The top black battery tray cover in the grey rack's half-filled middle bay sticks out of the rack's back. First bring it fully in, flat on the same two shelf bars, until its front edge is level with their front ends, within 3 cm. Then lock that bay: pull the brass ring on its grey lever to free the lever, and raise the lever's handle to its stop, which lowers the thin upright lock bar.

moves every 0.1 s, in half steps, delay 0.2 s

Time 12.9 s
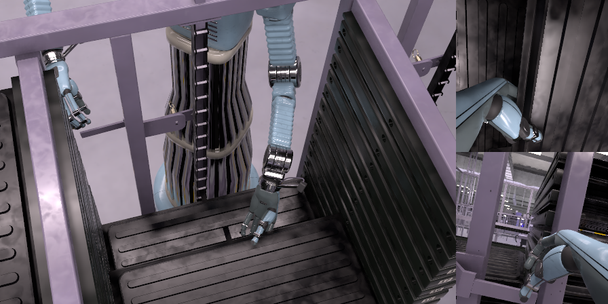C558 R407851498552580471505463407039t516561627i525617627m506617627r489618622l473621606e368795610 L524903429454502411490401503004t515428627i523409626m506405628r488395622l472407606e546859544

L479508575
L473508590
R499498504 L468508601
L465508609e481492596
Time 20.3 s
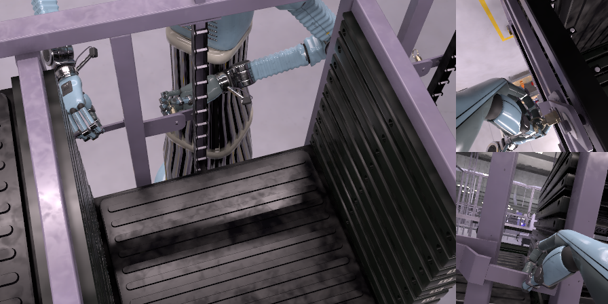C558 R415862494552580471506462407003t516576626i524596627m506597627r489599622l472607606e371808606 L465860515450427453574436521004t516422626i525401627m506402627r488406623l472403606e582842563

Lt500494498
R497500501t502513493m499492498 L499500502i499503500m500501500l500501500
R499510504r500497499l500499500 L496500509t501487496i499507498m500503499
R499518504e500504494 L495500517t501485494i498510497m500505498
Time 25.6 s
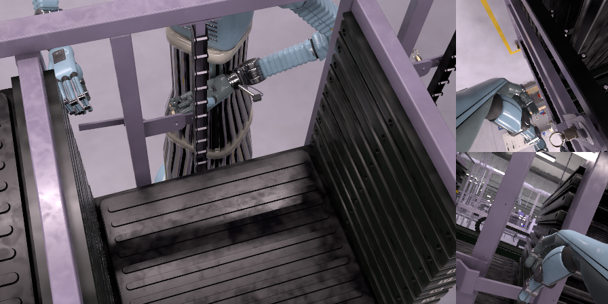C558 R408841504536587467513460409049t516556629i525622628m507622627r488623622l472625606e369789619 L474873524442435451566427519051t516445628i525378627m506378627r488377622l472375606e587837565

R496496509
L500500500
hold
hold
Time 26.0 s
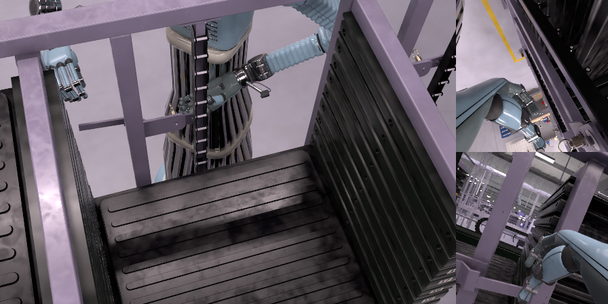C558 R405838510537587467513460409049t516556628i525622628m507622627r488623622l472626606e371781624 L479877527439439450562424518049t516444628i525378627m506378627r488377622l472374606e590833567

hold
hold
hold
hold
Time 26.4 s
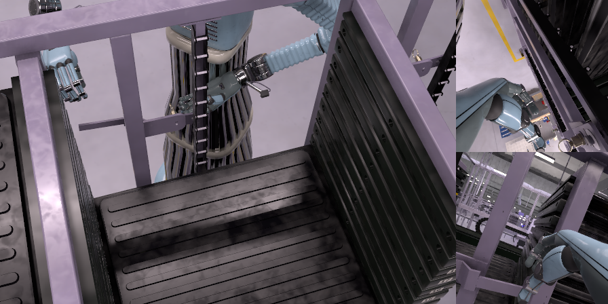C558 R405838510537587467513460409049t516556628i525622628m507622627r488623622l472626606e370781624 L479877528439439450562424518049t516443628i525378627m506378627r488377622l472374606e590833567

hold
hold
hold
hold
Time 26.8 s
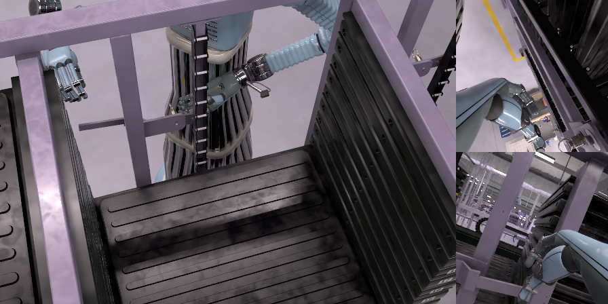C558 R405838510537587467513460409049t516556628i525622628m507622627r488623622l472626606e370781624 L479877528439438450562424518049t516443628i525378627m506378627r488377622l472374606e590833567

hold
hold
hold
hold
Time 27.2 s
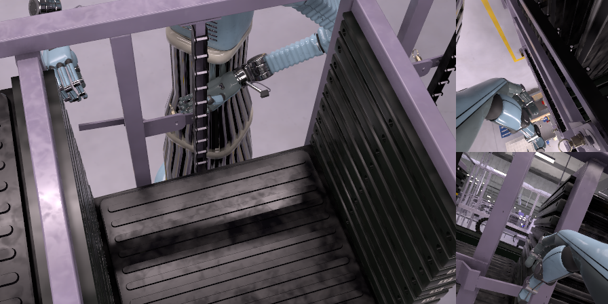C558 R405838510537587467513460409049t516556628i525622628m507622627r488623622l472626606e370781624 L479877528439438450562424518049t516443628i525378627m506378627r488377622l472374606e590833567

done
